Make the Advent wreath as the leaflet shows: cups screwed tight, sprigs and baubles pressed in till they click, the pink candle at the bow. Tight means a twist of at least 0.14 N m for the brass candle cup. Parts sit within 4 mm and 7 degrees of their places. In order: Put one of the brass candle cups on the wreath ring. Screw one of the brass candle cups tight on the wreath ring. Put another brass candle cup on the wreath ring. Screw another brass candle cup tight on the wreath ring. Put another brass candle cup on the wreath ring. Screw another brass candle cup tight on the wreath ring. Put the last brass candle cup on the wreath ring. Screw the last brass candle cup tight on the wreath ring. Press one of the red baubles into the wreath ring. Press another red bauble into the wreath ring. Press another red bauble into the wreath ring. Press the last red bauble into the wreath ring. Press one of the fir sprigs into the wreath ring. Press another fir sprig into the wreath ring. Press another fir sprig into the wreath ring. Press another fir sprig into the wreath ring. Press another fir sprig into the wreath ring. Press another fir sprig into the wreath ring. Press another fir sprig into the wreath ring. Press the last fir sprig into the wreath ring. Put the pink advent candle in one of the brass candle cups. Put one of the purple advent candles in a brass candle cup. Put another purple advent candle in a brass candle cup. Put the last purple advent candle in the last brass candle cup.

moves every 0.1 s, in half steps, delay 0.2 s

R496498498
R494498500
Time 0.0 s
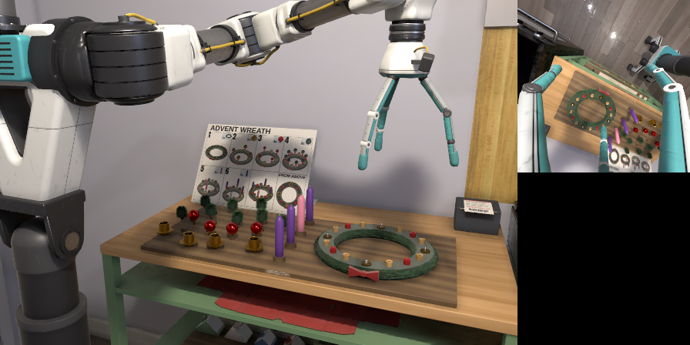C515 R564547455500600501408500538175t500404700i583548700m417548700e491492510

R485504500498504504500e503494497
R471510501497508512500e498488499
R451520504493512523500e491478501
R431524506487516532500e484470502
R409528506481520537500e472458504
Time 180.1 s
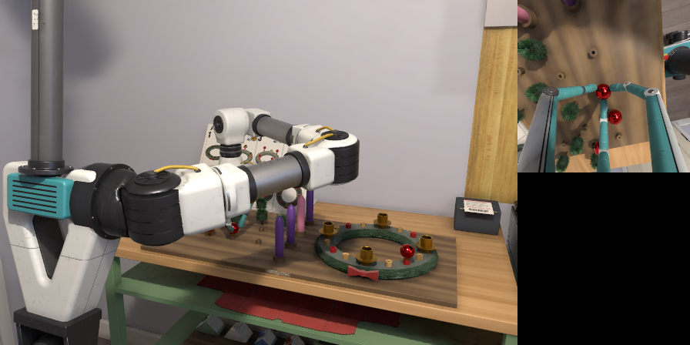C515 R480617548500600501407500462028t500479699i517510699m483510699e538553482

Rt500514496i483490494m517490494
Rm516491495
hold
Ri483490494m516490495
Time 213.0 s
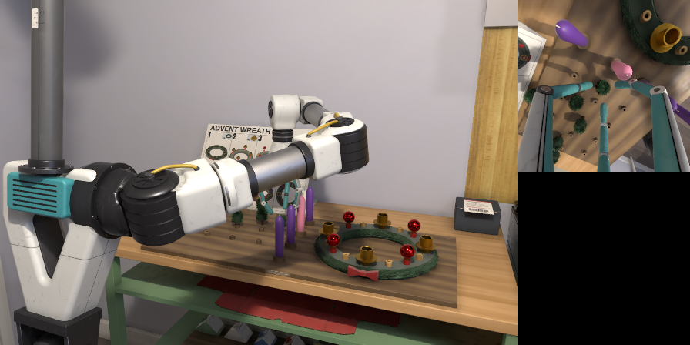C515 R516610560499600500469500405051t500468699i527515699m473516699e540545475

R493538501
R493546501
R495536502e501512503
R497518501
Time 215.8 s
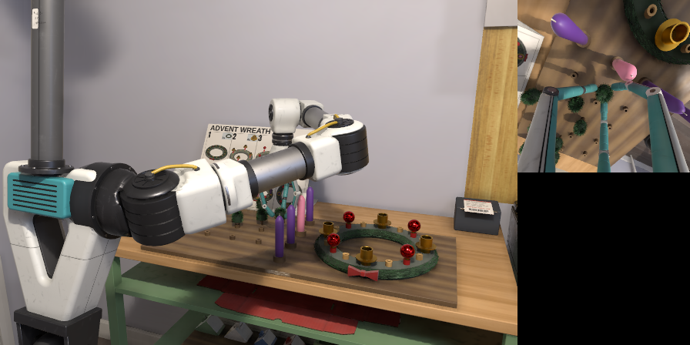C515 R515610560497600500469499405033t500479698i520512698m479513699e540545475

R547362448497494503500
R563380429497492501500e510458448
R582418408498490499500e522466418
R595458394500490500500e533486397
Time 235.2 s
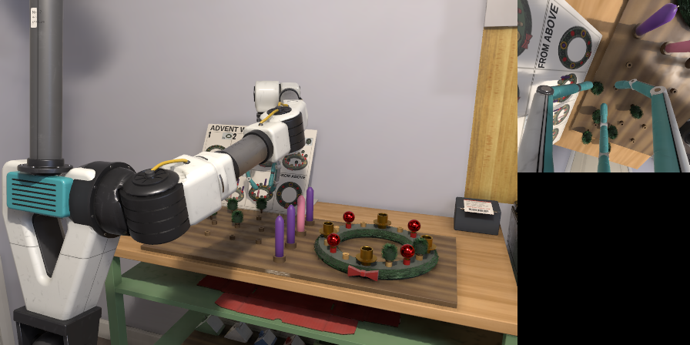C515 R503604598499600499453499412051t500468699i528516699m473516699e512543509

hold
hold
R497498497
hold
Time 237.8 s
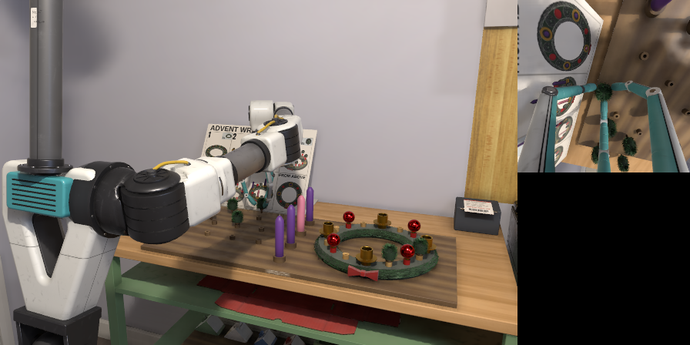C515 R501618601500600500445500417034t500477698i520512699m481512698e510551512

R515402484
R529380471
R558378452
R584390437
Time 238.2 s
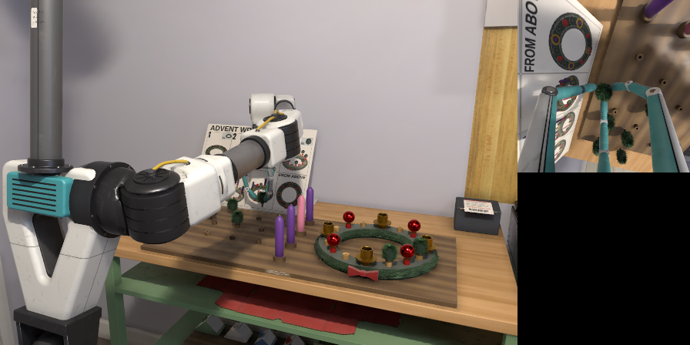C515 R502610600500600501445500417034t500476698i520512699m481512698e509547511

R605414426
R617434420
R623450416
R626458413
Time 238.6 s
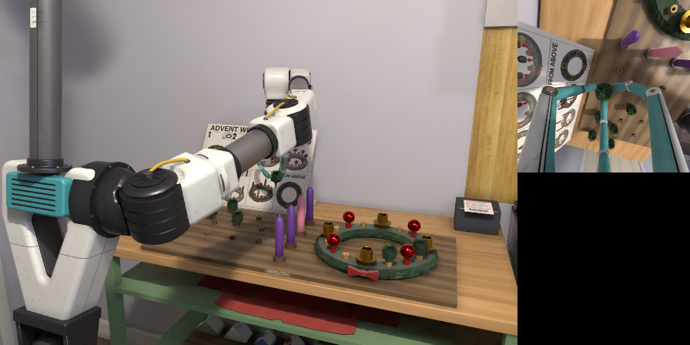C515 R515591591500600501445501417034t500476698i520512699m481512698e517538503

R625464410
R624470408
R626474407498502499500
R632478404
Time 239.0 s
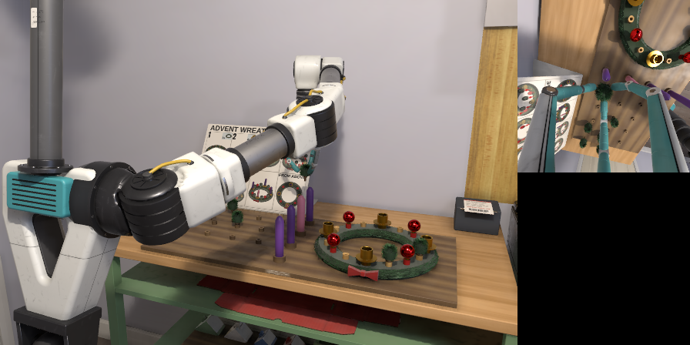C515 R536583576500600501445501417034t500476698i520512699m481512698e528535490

R632488404
R630496404500500500500
R627504405
R626512407i477488492
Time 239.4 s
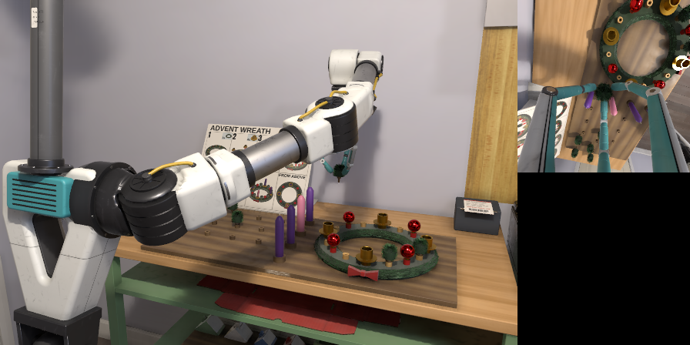C515 R559580560500600501444500417034t500476698i520512699m481512698e536535477

R626522408
R625534410
R621552413
R612570420
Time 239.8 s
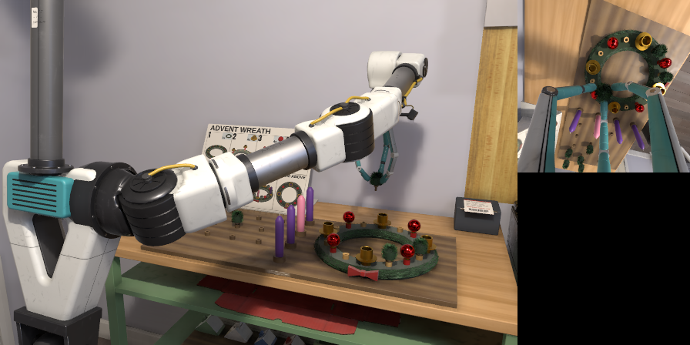C515 R581582543499600501444500417034t500477698i520512699m481512699e541537467

R586586438
R559592455
R530582473
R512564486
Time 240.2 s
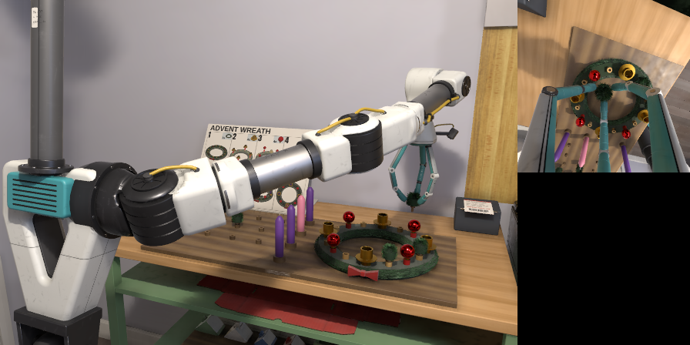C515 R601594529499600501444500417034t500477698i520512699m481512699e544542463

R500536494
hold
R494502498
hold
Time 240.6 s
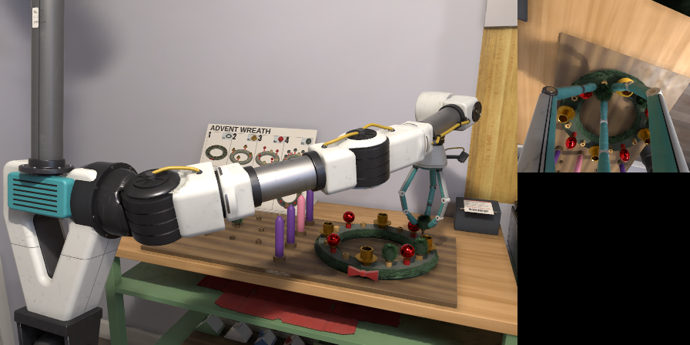C515 R606606526499600500444500417034t500477698i520512699m481512699e547548459

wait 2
R494498498
R494502498
R496506498
R496508498
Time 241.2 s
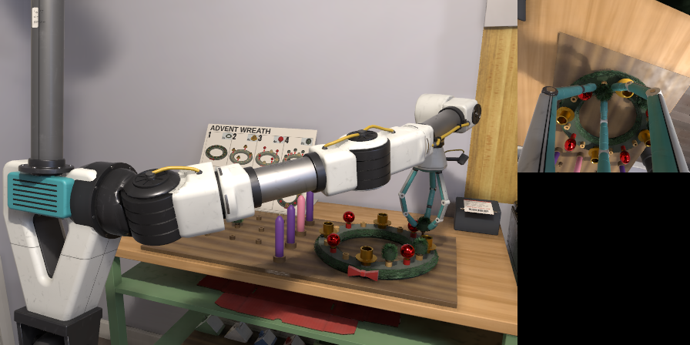C515 R606607526500600501444500417034t500477698i520512699m481512699e547548459

R496508498
R496508498
R497510497
R497512497i478486492m523487492
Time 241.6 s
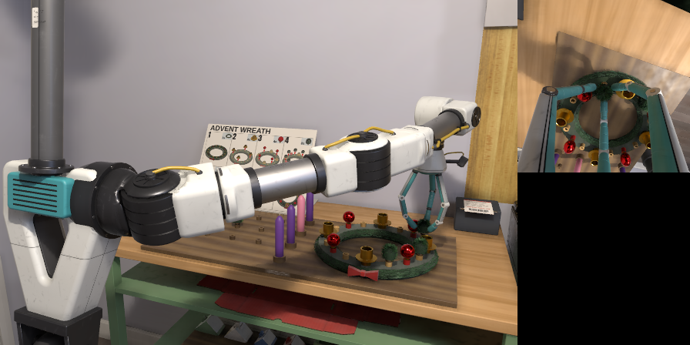C515 R606609526500600500444500417034t500477698i520512699m481512699e547549459

R497512497
R496510498
R494510498
R494510498
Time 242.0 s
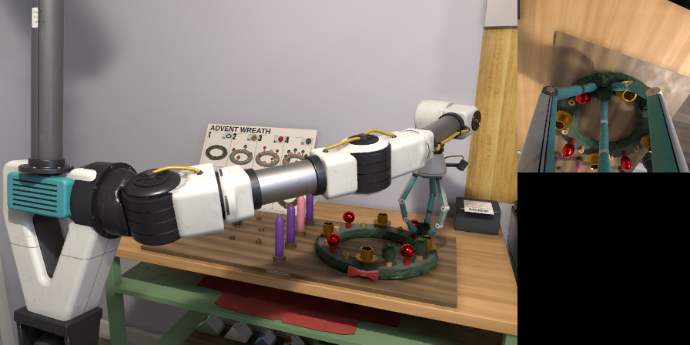C515 R606611526500600500444500417034t500477698i520512699m481512699e547550458

hold
R498498499
hold
hold
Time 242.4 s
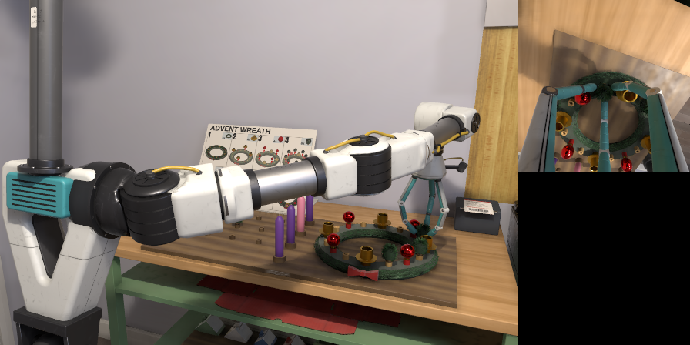C515 R606612526500600501444501417033t500477698i520512699m481512698e548551458

R496498498t500517495i477487492m522485491
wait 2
Rt500509497i487493496m512491496
Rt500501500i499499500m501499500
Rt500499500i501500500m499500500
Rt500499500i501501500m499501500
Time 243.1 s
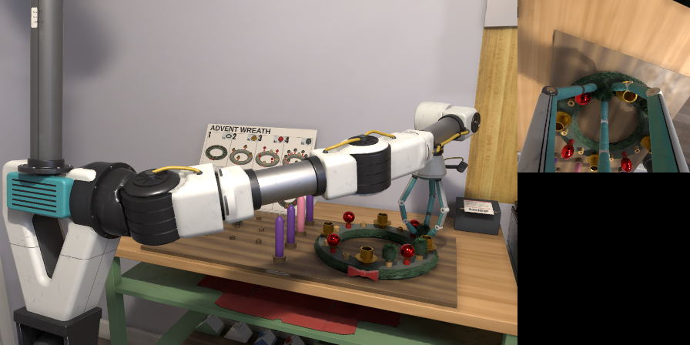C515 R606612526500600500444500417035t500476698i521513699m480513699e547551458

R496498498t500498500i501501500m499501500
Rt500497500i502501500m498501500
Rt500495501i504502500m495502500
Rt500496501i504502500m495502500
Rt500497501
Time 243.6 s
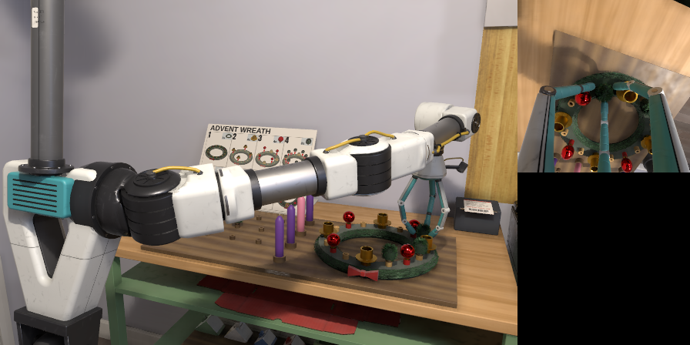C515 R606612526500600500444500417042t500473698i523515699m478515699e547551458

Rt500498500m498500500
Ri501500500
R496494498t500499500
R494484498
R494462498
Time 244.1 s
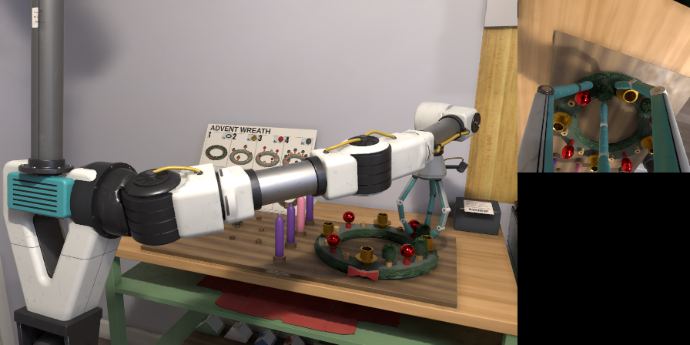C515 R606612526500600501444500417050t500469699i527516699m473516699e547551458

R489432500
R479400504500494500500
R456382512500488500500
R419384523500482500500
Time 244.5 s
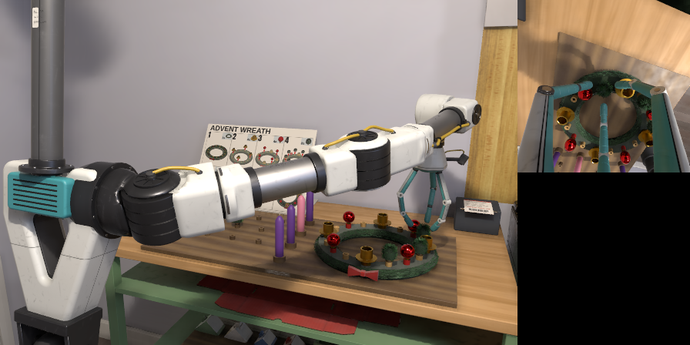C515 R606605526499600501444500417051t500468699i527516699m473516699e547548459

R388404532498478499500
R364430542498476499500
R356454547500474500500
R352474550499472502500
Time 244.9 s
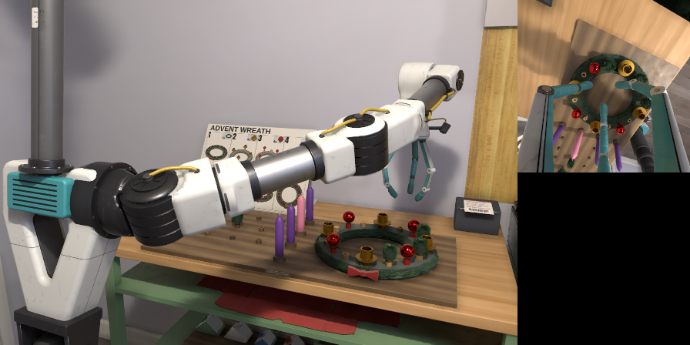C515 R593587531500600501454500411051t500468699i527516699m473516699e545541459

R350490549499472502500
R349502549499470502500
R348510546499470502500e495504524
R348514544501470503500e492502531
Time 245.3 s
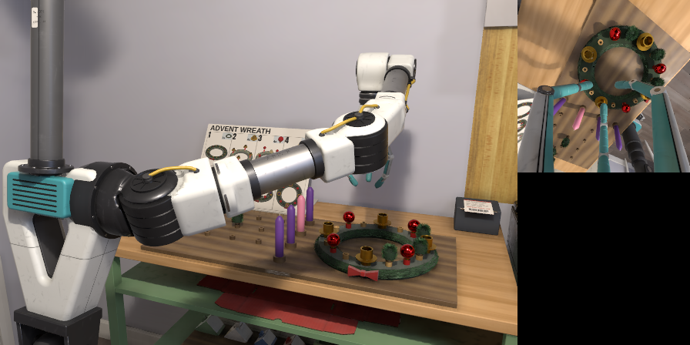C515 R568583540500600500469500405051t500468699i527516699m473516699e545540459

R348518544501470503500e489502539
R350520545501470503500
R349526547499470502500
R349530547499470502500
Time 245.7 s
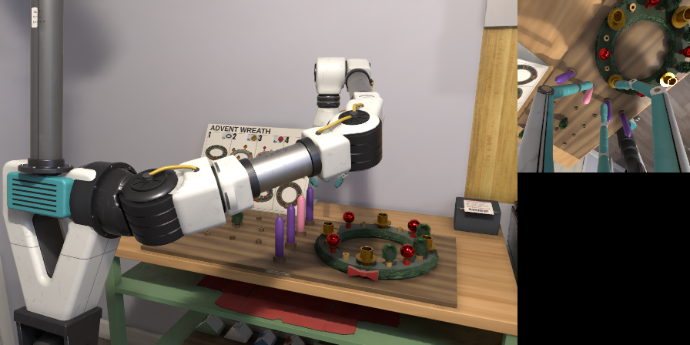C515 R542586549500600500486500401051t500468699i527516699m473516699e544540463

R349534547499470502500
R350538545501470503500
R352542546501472503500
R355546545502472501500e458510571
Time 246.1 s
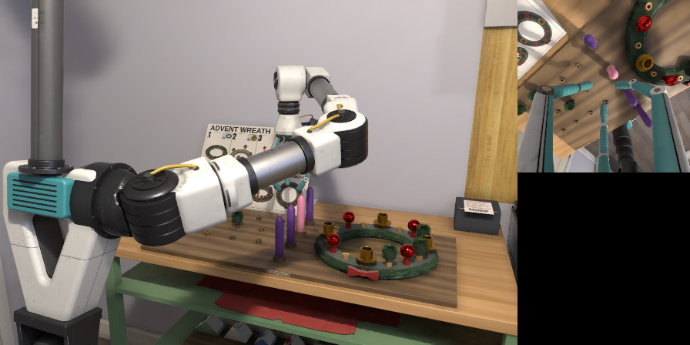C515 R517591558500600500504500400051t500468699i527516699m473516699e540541474

R364550542502474501500
R382552536500476500500
R409556528500478500500
R440554519502480501500
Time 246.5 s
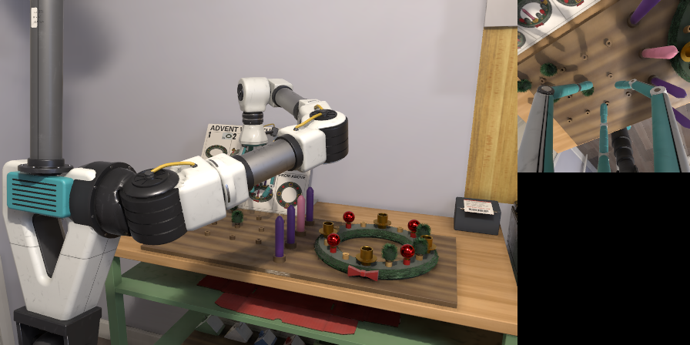C515 R493600566500600500521500402051t500468699i527516699m473516699e533542487

R468544511501484503500
R486524503
hold
hold
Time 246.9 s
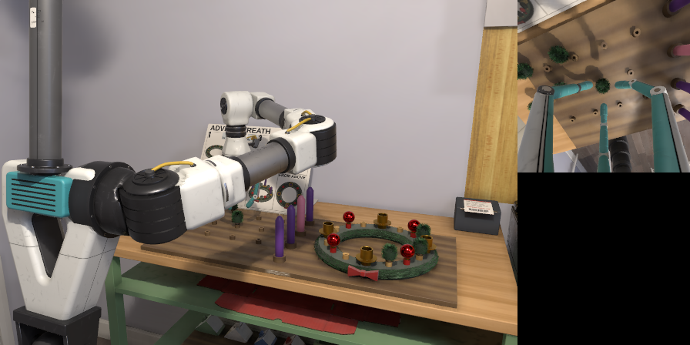C515 R483609570499600500532500405051t500468699i527516699m473516699e528546494

hold
R498520499
R497540501
R497548501
R497538501
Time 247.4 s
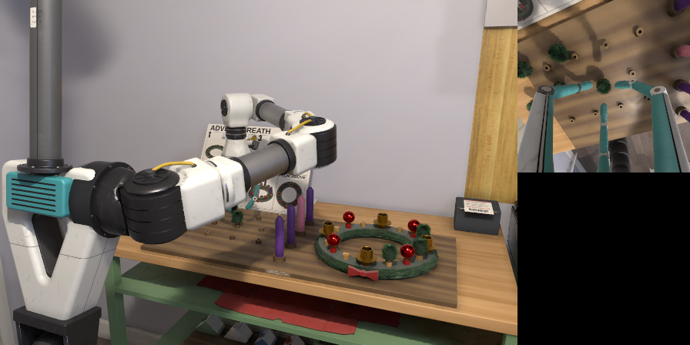C515 R483610570499600500532500405051t500468699i527516699m473516699e528547494

R496520498
hold
hold
hold
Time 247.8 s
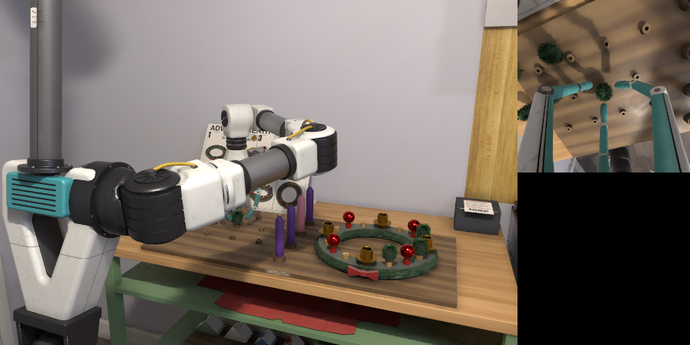C515 R483617570499600500532500405051t500468699i527516699m473516699e529551494

Rt500502500i498499500m502499500
Rt500508500i493496500m507496500
Rt500502500i498498500m502499500
Rt500508498i490494497m510494497
Rt500504500i498498500m503498500
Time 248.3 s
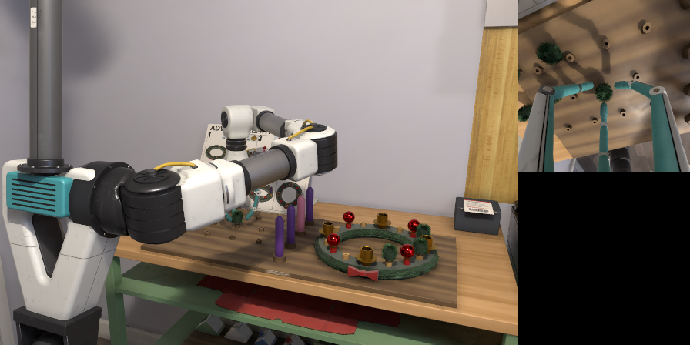C515 R483618570499600500532500405044t500472699i525515699m475514699e529551494

Ri502501501m498501501
Rt500504499i494496499m506496499
Rt500510496i484491495m517490494
Rt500510497i484491495m518490494
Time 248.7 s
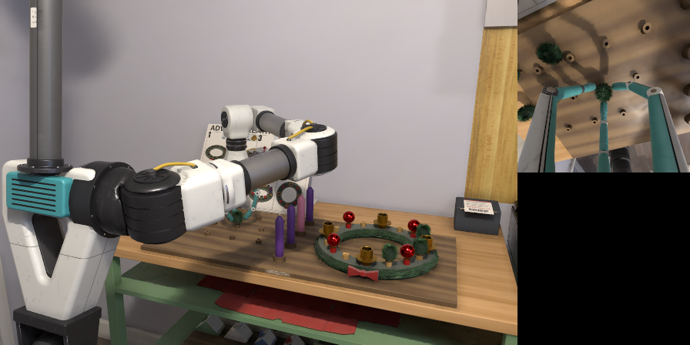C515 R483618570499600500532500405037t500476699i522513699m478513699e529551494

Rt500510497
Ri484492495
Rt500510497
Rt500511497i483492494m517490494
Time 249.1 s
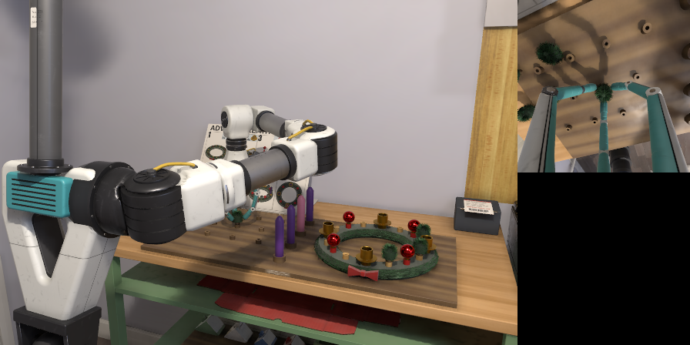C515 R483618570499600500532500405034t500477698i520511699m480512699e529551494

Rm518490494
R498494499i482492494m519489493
R496470498t500512497i482491494
R499440497i481491494m520489493
R510402496m521489493
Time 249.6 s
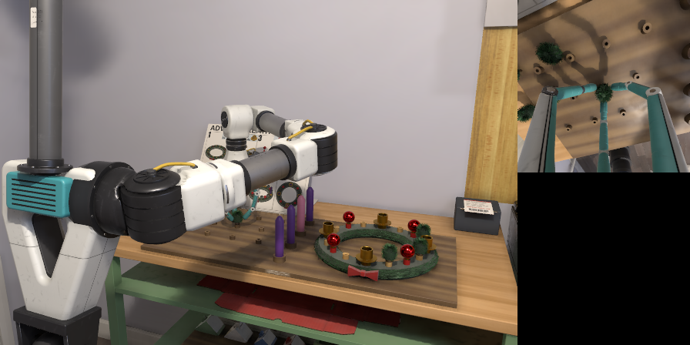C515 R483618570499600500532500405034t500477698i520511699m480512699e529551494

R529378492t500513496
R559374487i480490493m522488492
R587384481
R617408476i479490493m523487492e527462450
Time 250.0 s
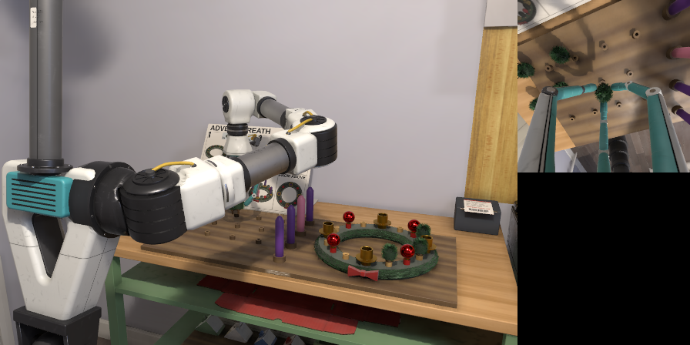C515 R485604570499600500532501405033t500477698i520512699m480512699e529545493

R635430475t500514496m523487491
R645454472i478490492m524487491
R650472470i478489492
R653486469499502497500
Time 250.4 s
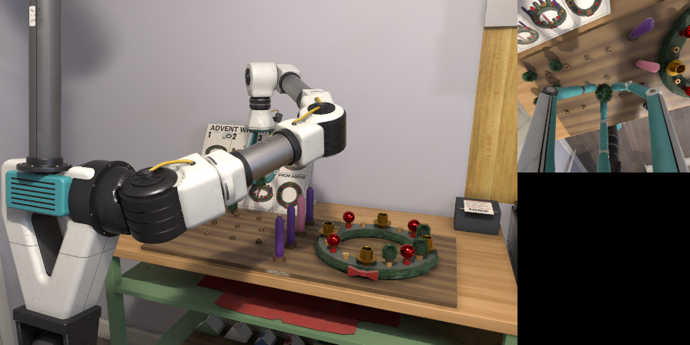C515 R503587566498600500532501405033t500478698i520512699m480512699e532538485

R654492467
R654500467
R653510469
R653520469
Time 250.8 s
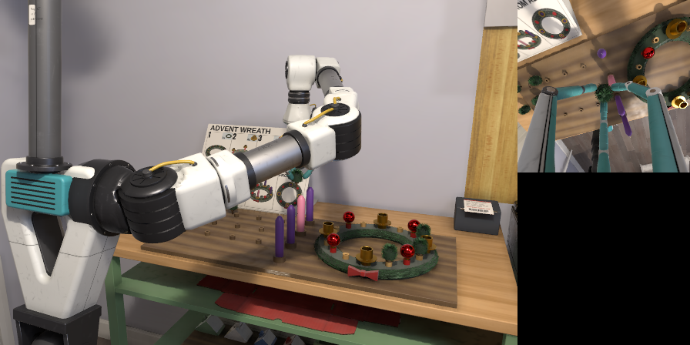C515 R530584561499600500532500405033t500478698i520512699m480512699e538538476

R650526470
R649530468
R649534468
R646540469
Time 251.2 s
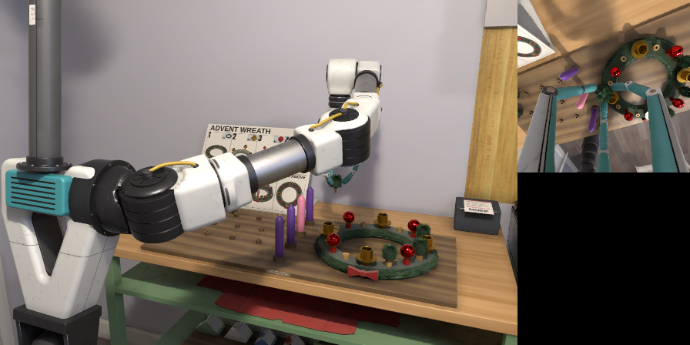C515 R557587555498600500531500405033t500478698i520512699m480512699e541540471

R644548470
R625556473
R603562479
R566562486
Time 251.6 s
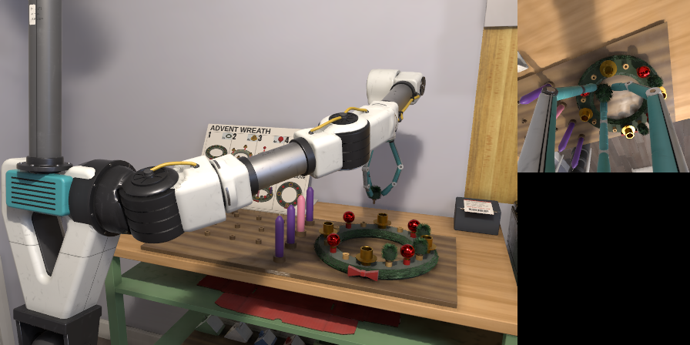C515 R583594550498600500531500405033t500478698i520512699m480512699e540542474

R533554494
R510534497
Ri478490492m525487490
R495502496
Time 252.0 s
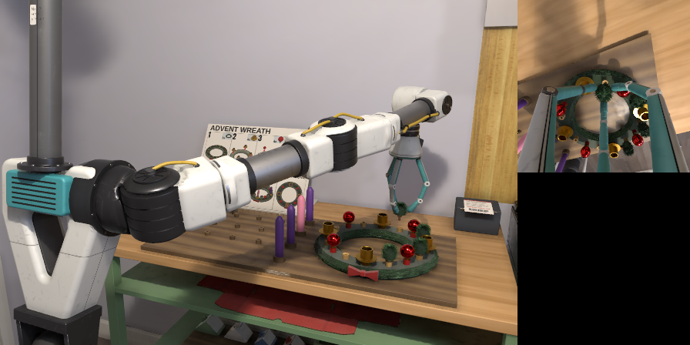C515 R598605547498600500531500405033t500478698i520512699m480512699e536546482

hold
hold
hold
R490498494
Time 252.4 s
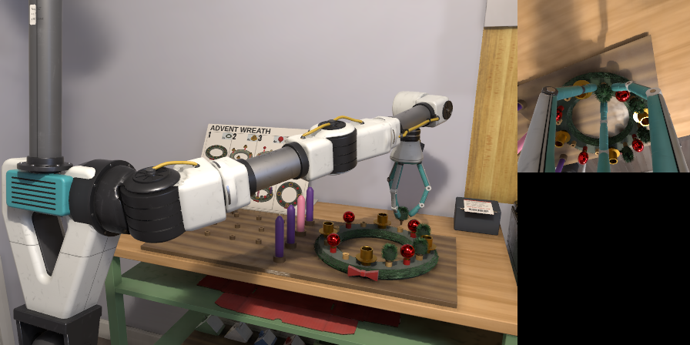C515 R599607547499600500531500405033t500478698i520512699m480512698e536547482

hold
R490502494
R491506496
R493510497
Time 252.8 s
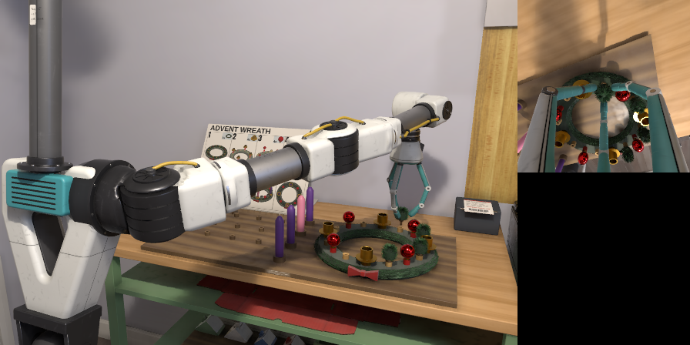C515 R598607547499600500531500405033t500478698i520512699m480512698e537547481

R493512495
R493510495
R493510495
R493510495
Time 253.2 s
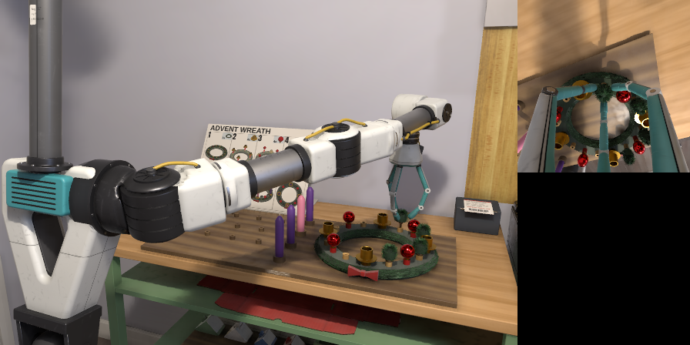C515 R598609547499600500531500405033t500478698i520512699m480512698e538548480

R495510496
R495510496
R493510497
hold
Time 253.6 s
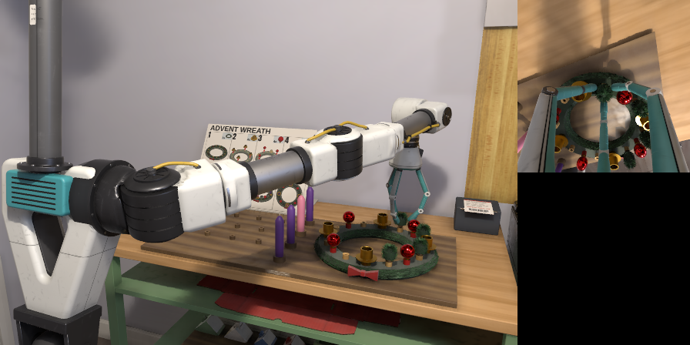C515 R598611547499600500531500405033t500478698i520512699m480512698e539550479

R495498496
hold
hold
hold
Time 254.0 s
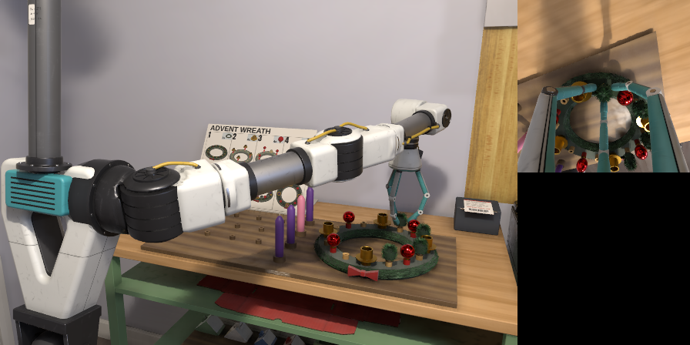C515 R598612547499600500531500405033t500477698i520512698m480511698e539550479

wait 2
Rt499513496i479491493m523489491
Rt500506499i490495498m511495497
R498498495t500499500i500500501m500500501
Ri501501500m499500500
R497494497t500499500i501501500m499501500
R494474498t500499499i502501499m499501499
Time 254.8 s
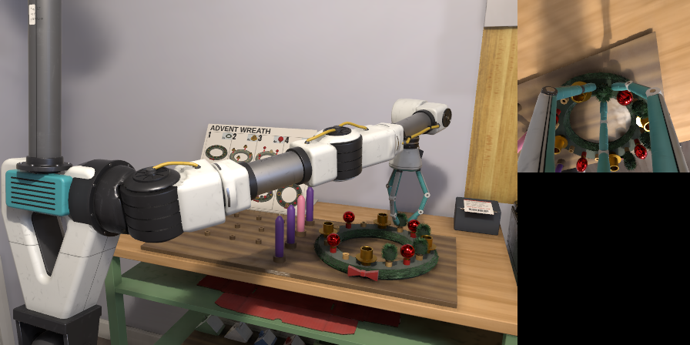C515 R598612547499600500531500405036t500475698i521512699m479512699e539550479

R492448499t500498500i503502500m498502500
R479414504500496500500t500497500i503502500m498502500
R459394511500494500500i503502500
R425394526500488500500t500497501i503501501m498501501
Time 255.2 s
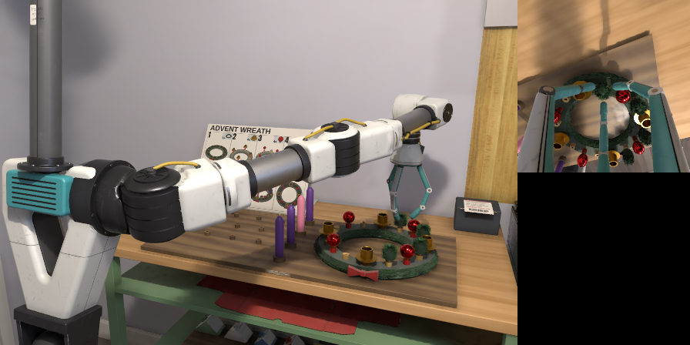C515 R598607547499600500531500405041t500473698i523514699m476514698e537548481

R394410537501486498500t500497501m498501501
R372438545500482500500i502501501m498501501
R359460551500482500500
R353476553499482502500i501500500
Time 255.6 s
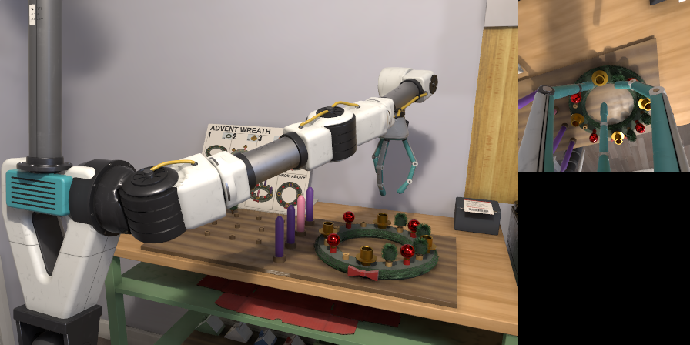C515 R586591553500600500538500407048t500469699i527516700m474515699e535540481

R351486554499480502500m499500500
R350492556499480502500
R352500557500478500500
R352506557501478503500
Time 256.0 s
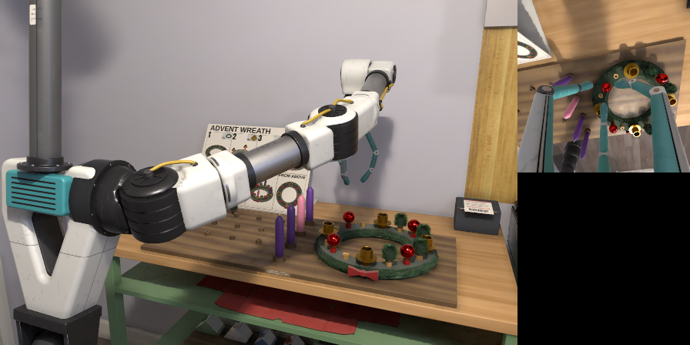C515 R562587563500600500548500412050t500469699i528516700m473516700e536539480

R353514555501478503500
R355520555501478503500
R356524558500478500500
R356524558500478500500
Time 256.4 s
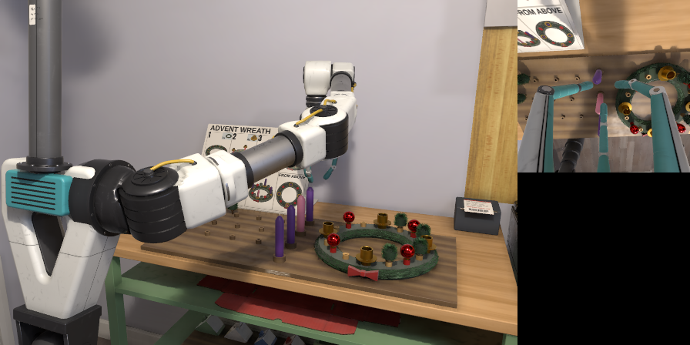C515 R537588573500600500559500419050t500469699i528516700m473516700e532540486

R357524559500478500500
R356528558501478503500
R356532558501480503500
R359536555502480501500
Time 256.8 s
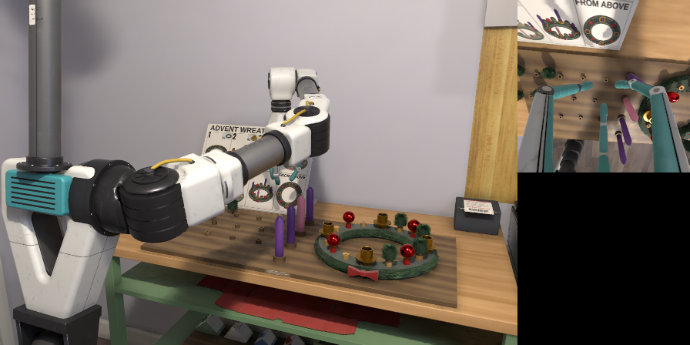C515 R513593584500600499569500428050t500469699i528516700m473516700e524541497

R365542551500482500500
R381548544500482500500
R401552537500482500500
R433552527502484501500
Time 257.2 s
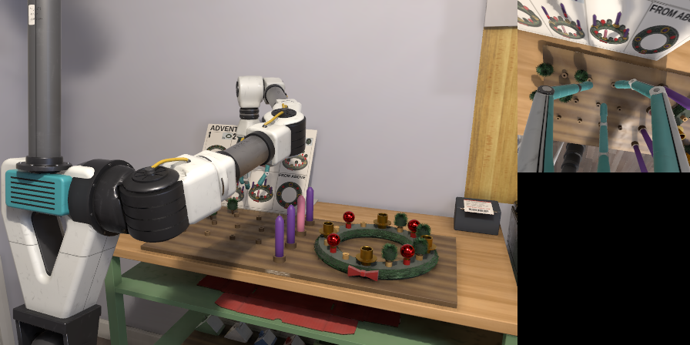C515 R490600594500600499577500437050t500469699i528516700m473516700e513544508

R460544514502488501500
R481528505
R492514499502496501500
R496502498
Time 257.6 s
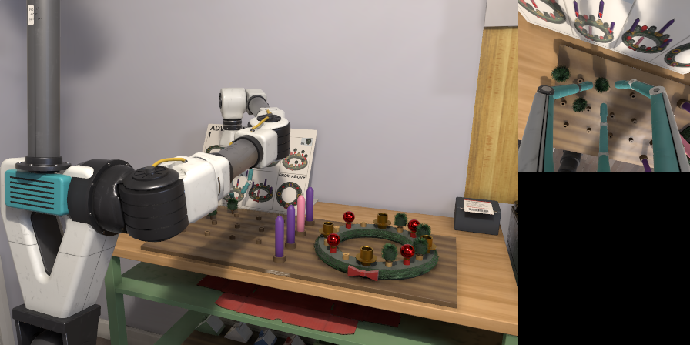C515 R478609599499600499583500444050t500469699i528516700m473516700e505548514

hold
hold
R496520500
R495542502
